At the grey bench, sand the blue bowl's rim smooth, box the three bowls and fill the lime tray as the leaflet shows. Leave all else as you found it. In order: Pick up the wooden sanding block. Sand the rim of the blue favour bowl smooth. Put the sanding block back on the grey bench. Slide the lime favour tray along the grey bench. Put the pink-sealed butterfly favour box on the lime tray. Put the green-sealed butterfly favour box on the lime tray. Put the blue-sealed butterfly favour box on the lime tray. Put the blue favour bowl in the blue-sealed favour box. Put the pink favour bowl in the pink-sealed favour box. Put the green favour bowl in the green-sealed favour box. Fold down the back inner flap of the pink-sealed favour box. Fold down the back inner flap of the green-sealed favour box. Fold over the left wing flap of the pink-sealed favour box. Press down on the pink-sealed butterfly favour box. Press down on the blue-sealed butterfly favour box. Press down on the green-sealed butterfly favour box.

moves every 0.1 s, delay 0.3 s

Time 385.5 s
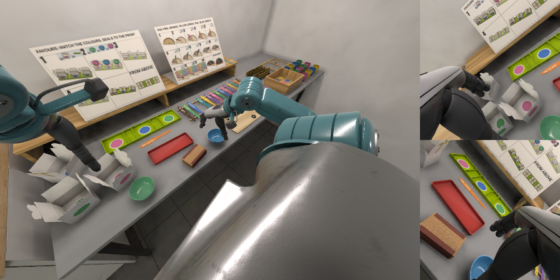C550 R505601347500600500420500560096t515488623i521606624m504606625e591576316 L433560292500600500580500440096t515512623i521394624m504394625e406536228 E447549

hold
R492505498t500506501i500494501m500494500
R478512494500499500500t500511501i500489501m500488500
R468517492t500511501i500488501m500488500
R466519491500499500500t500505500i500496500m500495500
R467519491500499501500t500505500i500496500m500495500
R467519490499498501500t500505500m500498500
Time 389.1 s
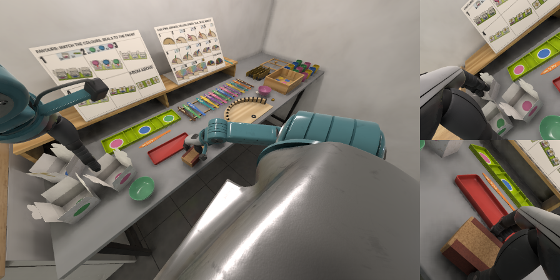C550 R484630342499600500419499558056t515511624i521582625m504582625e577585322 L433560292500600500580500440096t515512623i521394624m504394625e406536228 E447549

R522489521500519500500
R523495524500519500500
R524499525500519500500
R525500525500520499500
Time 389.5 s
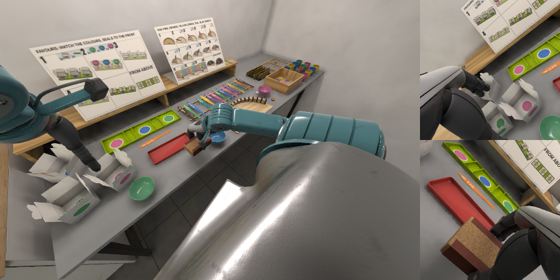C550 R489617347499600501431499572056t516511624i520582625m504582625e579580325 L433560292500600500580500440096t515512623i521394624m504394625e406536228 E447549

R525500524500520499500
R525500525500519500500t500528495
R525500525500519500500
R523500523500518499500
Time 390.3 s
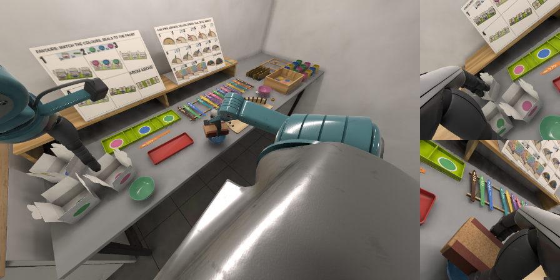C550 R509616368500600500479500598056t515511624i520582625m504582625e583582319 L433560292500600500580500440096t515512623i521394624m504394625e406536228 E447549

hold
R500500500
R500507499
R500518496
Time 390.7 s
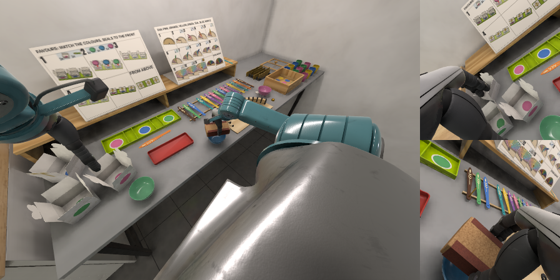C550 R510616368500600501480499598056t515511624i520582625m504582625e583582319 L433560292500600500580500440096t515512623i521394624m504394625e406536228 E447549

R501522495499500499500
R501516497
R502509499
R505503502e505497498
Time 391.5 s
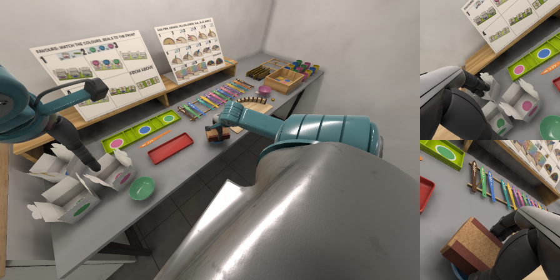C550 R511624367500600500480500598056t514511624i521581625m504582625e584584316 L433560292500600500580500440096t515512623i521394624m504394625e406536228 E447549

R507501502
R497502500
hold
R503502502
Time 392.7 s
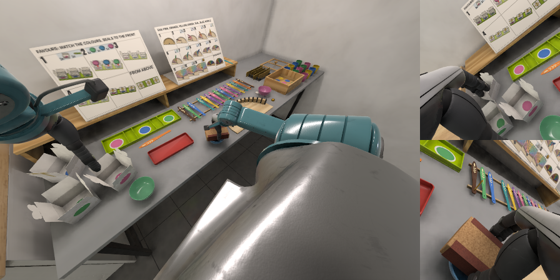C550 R510624368500600500480500598056t515510625i521581625m504581625e583584317 L433560292500600500580500440096t515512623i521394624m504394625e406537228 E447549

R506502502e505497498
R496502500e497501503
R494502500e495501504
R504502502e503499498
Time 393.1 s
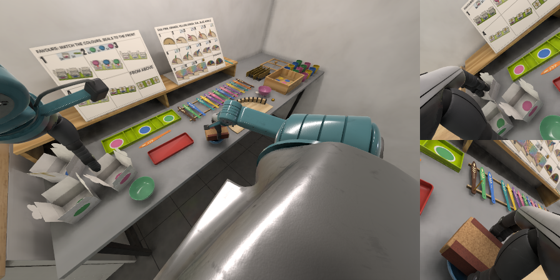C550 R510624369500600500480500598056t515510625i521581625m504581625e583583318 L433560292500600500580500440096t515512623i521394624m504394625e406537228 E447549

R506502502e505498497
R496502500e497501503
R494502500e496501504
R504502502e504498498
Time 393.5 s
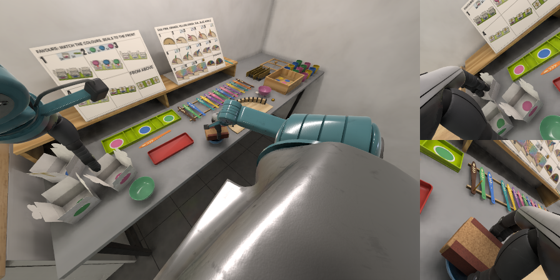C550 R510624369500600500480500598056t515510625i521581625m504581625e583583318 L433560292500600500580500440096t515512623i521394624m504394625e406536228 E447549

R509502502e507497496
R502502501e501499500
R496502500
hold
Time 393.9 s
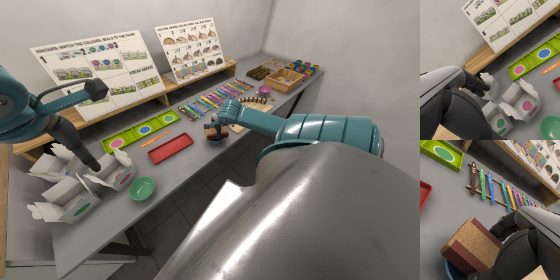C550 R510624370500600500480500598056t515510625i521581625m504581625e583583319 L433560292500600500580500440096t515512623i521394624m504394625e406537228 E447549

hold
hold
R500502501t501529495
R499502502
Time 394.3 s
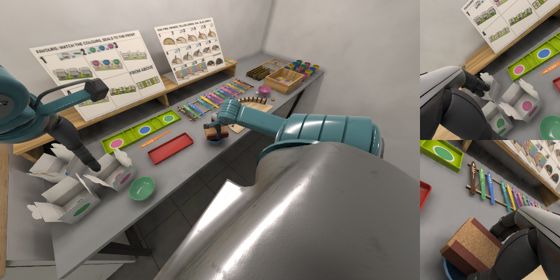C550 R509624370500600500480500598056t515510625i521581625m504581625e583582319 L433560292500600500580500440096t515512623i521394624m504394625e406537228 E447549

R493501500
R489501498
R497502499
R508502500
R503501499
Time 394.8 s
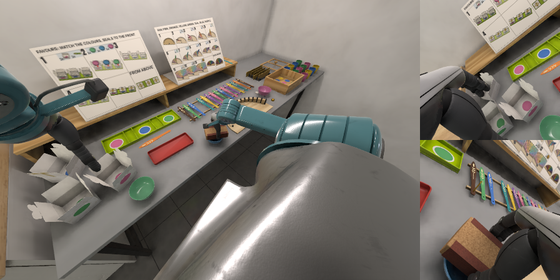C550 R508624370500600500480500598056t515510625i521581625m504581625e582583320 L433560292500600500580500440096t515512623i521394624m504394625e406537228 E447549

R493501497
R498502499
R508502500
R503501499
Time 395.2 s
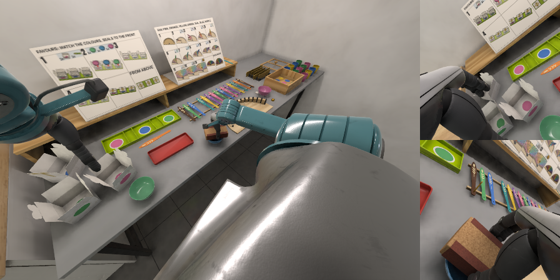C550 R508624370500600500480500598056t515510625i521581625m504581625e582583320 L433560292500600500580500440096t515512623i521394624m504394625e406537228 E447549

R493501497
R498502499
R508502501e508495497
R504501499e504497500
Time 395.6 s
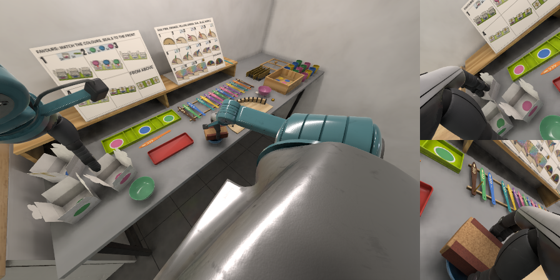C550 R508624369500600500480500598056t515510625i521581625m504581625e582583320 L433560292500600500580500440096t515512623i521394624m504394625e406537228 E447549

R494501498e496501504
R497502499e499500501
R507501501e507497496
R504501499e503499499
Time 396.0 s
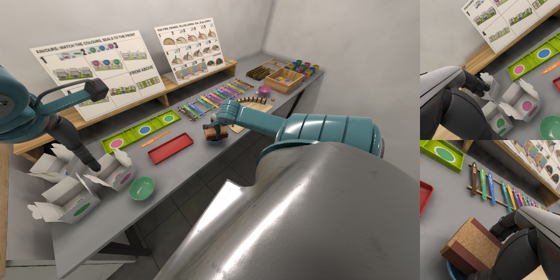C550 R508624369500600500480500598056t515510625i521581625m504581625e582582320 L433560292500600500580500440096t515512623i521394624m504394625e406537228 E447549

R494502498e495502503
R497501499e499500501
R507501500e507497496
R503502499e503499499
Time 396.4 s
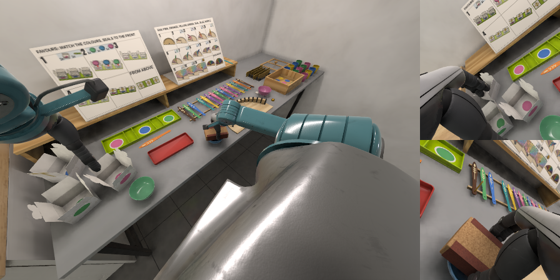C550 R508624369500600500480500598056t515510625i521581625m504581625e583582320 L433560292500600500580500440096t515512623i521394624m504394625e406537228 E447549

R494501498
R498501499
R508501501
R503501499
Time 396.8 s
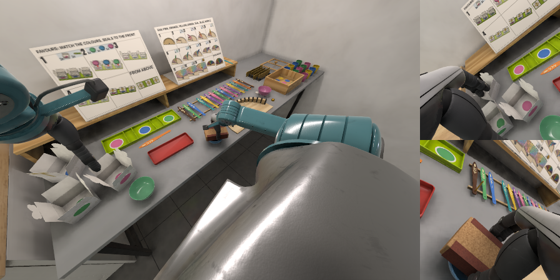C550 R509624368500600500480500598056t515510625i521581625m504581625e583582320 L433560292500600500580500440096t515512623i521394624m504394625e406537228 E447549

R493502497
R497501499
R508501501
R503501499
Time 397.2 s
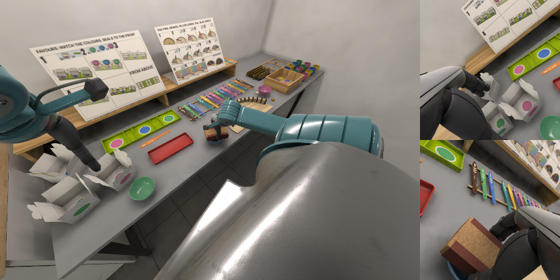C550 R509624368500600500480500598056t515510625i521581625m504581625e583582320 L433560292500600500580500440096t515512623i521394624m504394625e406536228 E447549

R494502497
R498501499
R508501501e508495497
R507501500e506495498
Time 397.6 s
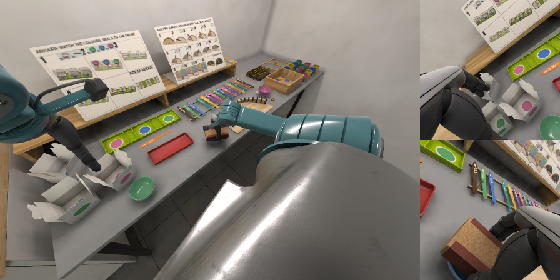C550 R509624368500600500480500598056t515510625i521581625m504581625e583582319 L433560292500600500580500440096t515512623i521394624m504394625e406536228 E447549

R499501499e500499502
R496498499e497500503
R498494500500499500500e500498503
R499494500500493501500e506492501
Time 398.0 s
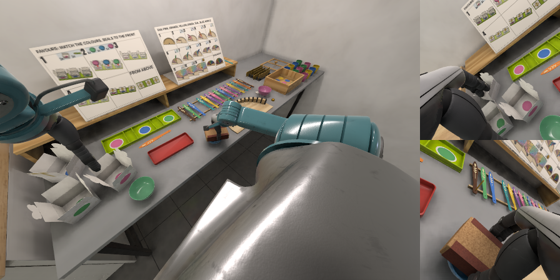C550 R509624367500600500480500598056t515510625i521581625m504581625e584581319 L433560292500600500580500440096t515512623i521394624m504394625e406536228 E447549

R500498500500485500500
R500499501500481500500
R500500501500480500500
R500499501500480500500
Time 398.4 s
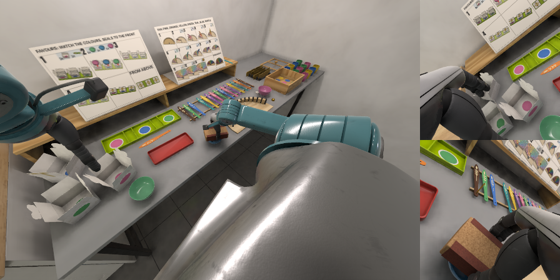C550 R508622367500600500476500597056t515510625i521581625m504581625e584580320 L434559292500600500580500440096t515512623i521394624m504394625e406536228 E447549

R500499501500481500500
R500500501500481501500
R500500501500481501500
R500500501500481500500
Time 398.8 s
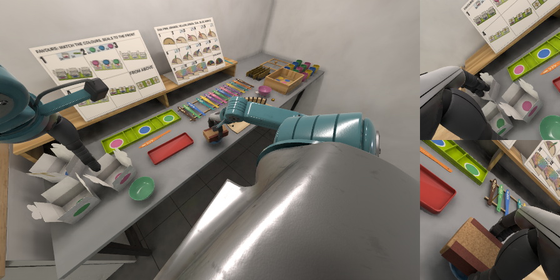C550 R508622367500600500449500586056t515510625i521581625m504581625e589574320 L433560292500600500580500440096t515512623i521394624m504394625e406536228 E447549

R500500501500481500500
R500500500500481500500
R500500500500480500500
R500500501500480500500
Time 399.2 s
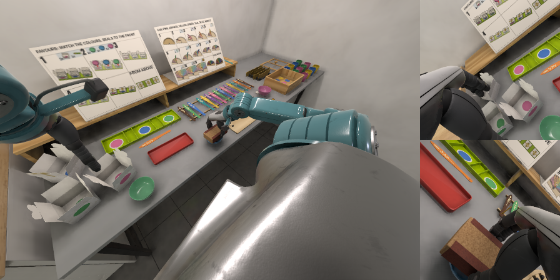C550 R508622368500600500427500569056t515510625i521581625m504581625e592568321 L433560292500600500580500440096t515512623i521394624m504394625e406536228 E447549

R500500501500481500500
R500499501500481500500
R500500501500480500500
R499500501500480500500
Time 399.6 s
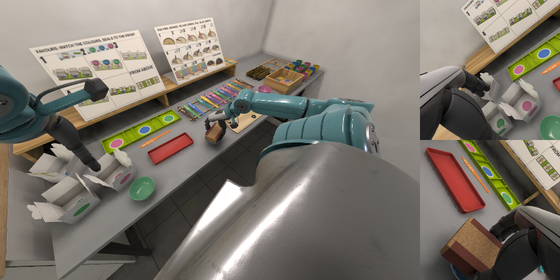C550 R508622368500600500412500548056t515510625i521581625m504581625e592562324 L433560292500600500580500440096t515512623i521394624m504394625e406536228 E447549

R499500500500481500500
R500500500500481500500
R500500501500480500500t503529495
R500500501500480500500e489490513
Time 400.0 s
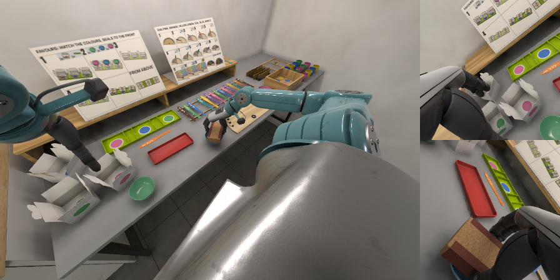C550 R508622368500600500402500518056t515510625i521581625m504581625e590558328 L433560292500600500580500440096t515512623i521394624m504394625e406536228 E447549

R500500501500482500500
R500500500500489500500
hold
R500500500500499500500
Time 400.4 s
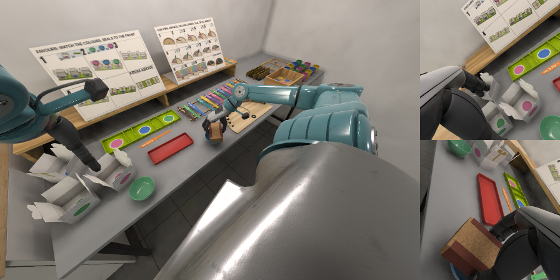C550 R508622368500600500400500490056t515510625i521581625m504581625e586556332 L433560292500600500580500440096t515512623i521394624m504394625e406536228 E447549

hold
R500500500
R500498499
R500495499
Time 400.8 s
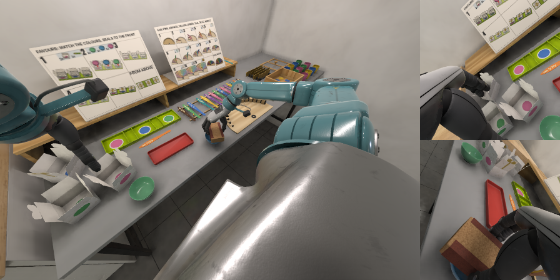C550 R508622368500600500402500480056t516510625i521581625m504581625e584554335 L433560292500600500580500440096t515512623i521394624m504394625e406536228 E447549

R500490500
R500482500
R500482500
hold
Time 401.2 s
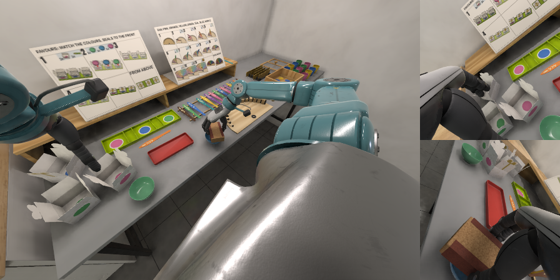C550 R508621368500600500402500480056t516510625i521581625m504581625e585554334 L433560292500600500580500440096t515512623i521394624m504394625e406537228 E447549

hold
R500500500
hold
R501502500t501528495
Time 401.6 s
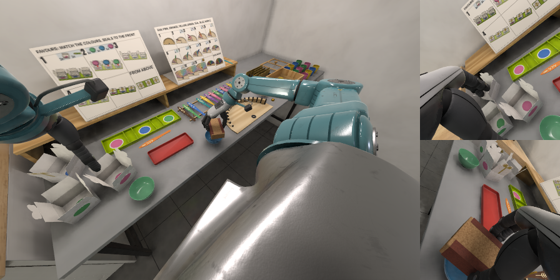C550 R508616368500600500402500480056t516510625i521581625m504581625e586555333 L433560292500600500580500440096t515512623i521394624m504394625e406537228 E447549

R501513501
R500523501e495494506
R500521501e495494506
R500513501e496497504
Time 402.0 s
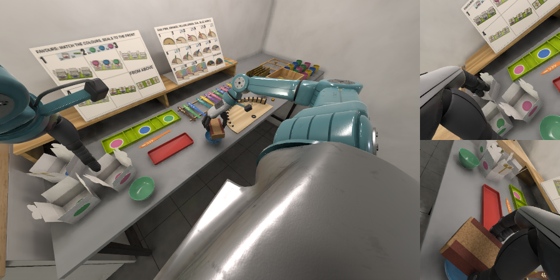C550 R508617368500600500402500480056t516510625i521581625m504581625e586555333 L433560292500600500580500440096t515512623i521394624m504394625e406537228 E447549

R498505503e496496504
R498502505e495494505
R499501498
R501501490
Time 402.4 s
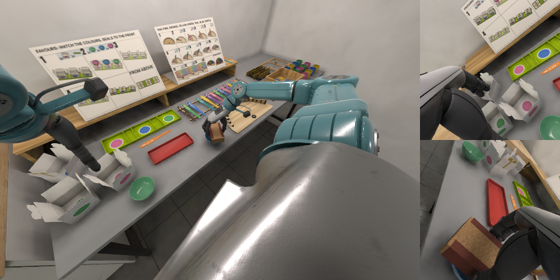C550 R508624369500600500402500480056t516510625i521581625m504581625e584553335 L434559292500600500580500440096t515512623i521394624m504394625e406536228 E447549

R500501496
R498501507
R499501503e497493504
R501501493
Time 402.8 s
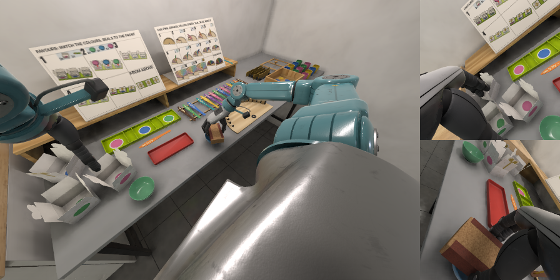C550 R508624367500600500402500480056t515510624i521581625m504581625e584552335 L434560292500600500580500440096t515512623i521394624m504394625e406536228 E447549

R500501496
R498501506e493495506
R498501503e499499501
R501501493
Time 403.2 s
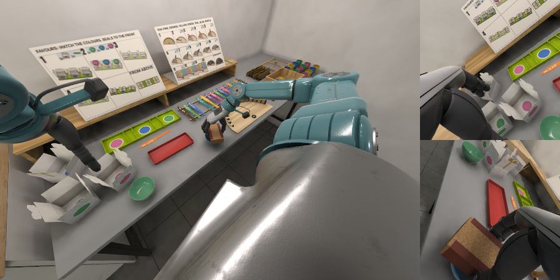C550 R507624367500600500402500480056t515510624i521581625m504581625e584551336 L433560292500600500580500440096t515512623i521394624m504394625e406536228 E447549

R500501497
R498501506e494497505
R499501503
R501501493
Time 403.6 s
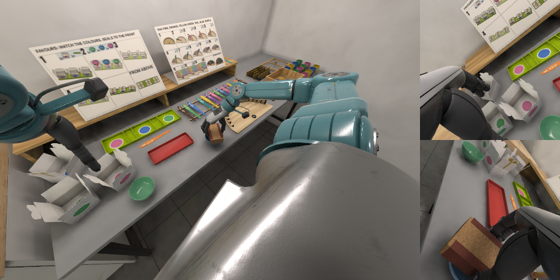C550 R507624367500600500402500480056t515510624i521581625m504581625e584551336 L434559292500600500580500440096t515512623i521394624m504394625e406536228 E447549

R500501497
R498501506e494497505
R498501503e498501501
R501501493e505505495
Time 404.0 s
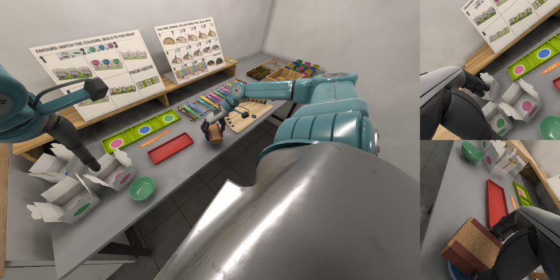C550 R506623368500600500402500480056t515510624i521581625m504581625e583551336 L434559292500600500580500440096t515512623i521394624m504394625e406536228 E447549

R501501496e501501499
R498501506e494498505
R498501503e497502502
R500501493e504505496
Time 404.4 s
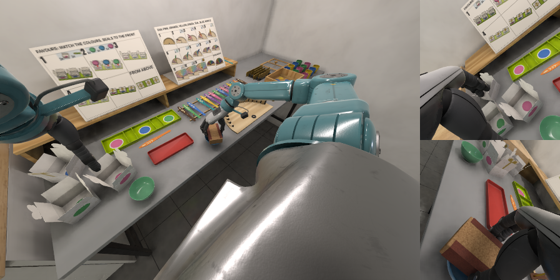C550 R506624367500600500402500480056t515510624i521581625m504581625e583552336 L433560292500600500580500440096t515512623i521394624m504394625e406536228 E447549

R500501496e500499500
R498501507e493491507
R499501507e494488507
R500501499e498492503
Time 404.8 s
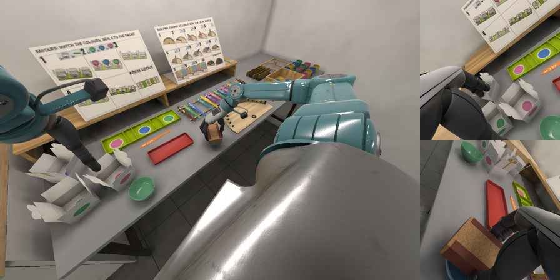C550 R505624367500600500402500480056t515510624i521581625m504581625e583552336 L433560292500600500580500440096t515512623i521394624m504394625e406537228 E447549

R501501495e502496499
hold
R500501499t500528495
hold
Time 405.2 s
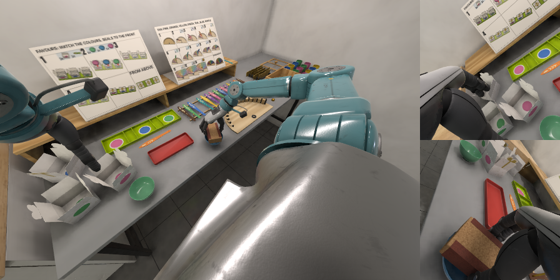C550 R505624369500600500402500480056t515510624i521581625m504581625e581548338 L434560292500600500580500440096t515512623i521394624m504394625e406536228 E447549

hold
R499501499
R498501498e500502500
R499501491e505509495
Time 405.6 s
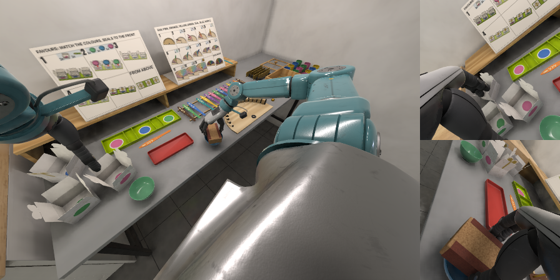C550 R505624368500600500402500480056t514510624i521581625m504581625e581548338 L433560292500600500580500440096t515512623i521394624m504394625e406537228 E447549

R502501487e509512491
R502501496t503529495
R500501507
R500501503e500501500
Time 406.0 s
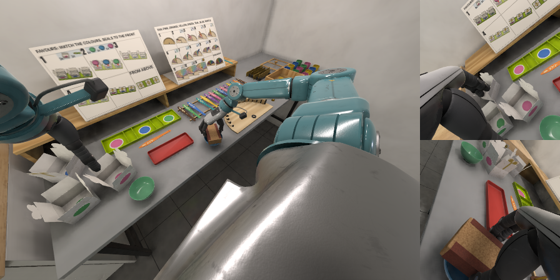C550 R504624366500600500402500480056t513510624i521581625m504581625e582550337 L433560292500600500580500440096t515512623i521394624m504394625e406537228 E447549

R503501494
R503501497
R500501507
R500501503
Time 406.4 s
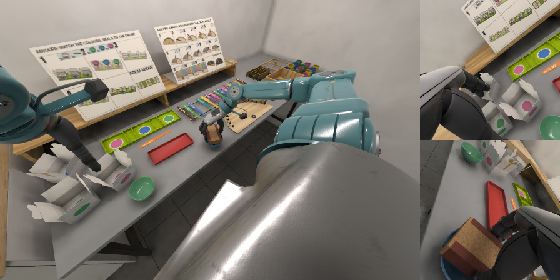C550 R505624366500600500402500480056t514510624i521581625m504581625e583550337 L433560292500600500580500440096t515512623i521394624m504394625e406536228 E447549

R503501494
R502501497e501497500
R500501507
R500501503
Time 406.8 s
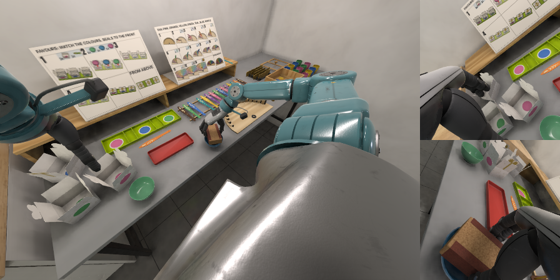C550 R505624366500600500402500480056t514510624i521581625m504581625e583551336 L434560292500600500580500440096t515512623i521394624m504394625e406536228 E447549

R503501494
R502501498
R500501507
R500501503
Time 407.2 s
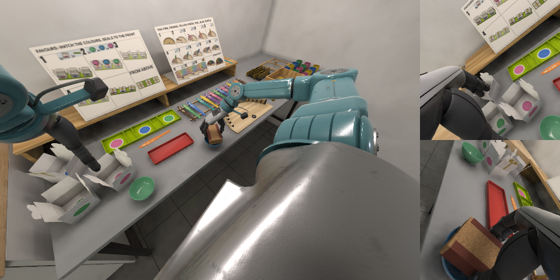C550 R506624366500600500402500480056t514510624i521581625m504581625e583549337 L434559292500600500580500440096t515512623i521394624m504394625e406536228 E447549

R503501493
R502501497
R500501507e493490507
R500501503
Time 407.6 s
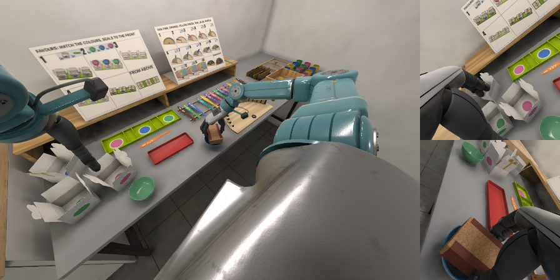C550 R506624366500600500402500480056t514510624i521581625m504581625e583550336 L434559292500600500580500440096t515512623i521394624m504394625e406536228 E447549

R503501493
R502501497
R500501507t503528495
R500501503
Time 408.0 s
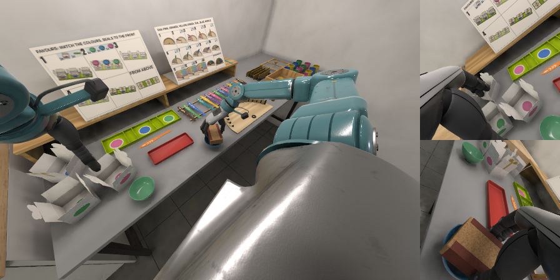C550 R506624366500600500402500480056t514510624i521581625m504581625e583550336 L433560292500600500580500440096t515512623i521394624m504394625e406536228 E447549

R503501493
R502501497
R500501507
R500501503
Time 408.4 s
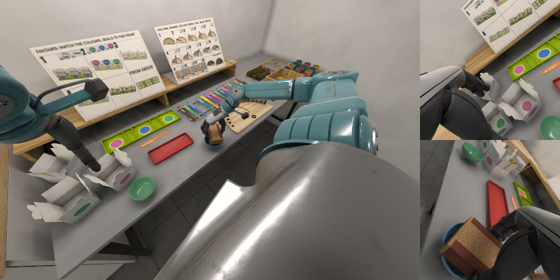C550 R506624367500600500402500480056t515510624i521581625m504581625e584550336 L433560292500600500580500440096t515512623i521394624m504394625e406536228 E447549

R502501493
R502501497
R500501507
R499501507
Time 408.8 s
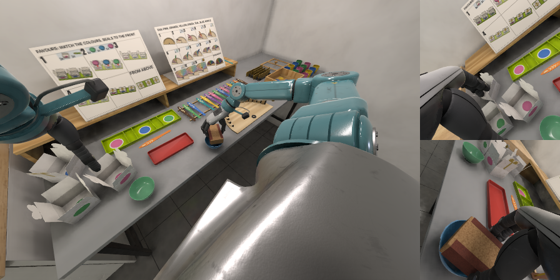C550 R507624366500600500402500480056t516510624i521581626m504581625e584551336 L433560292500600500580500440096t515512623i521394624m504394625e406536228 E447549

R501499499
R502494495
R502487499
R500473512
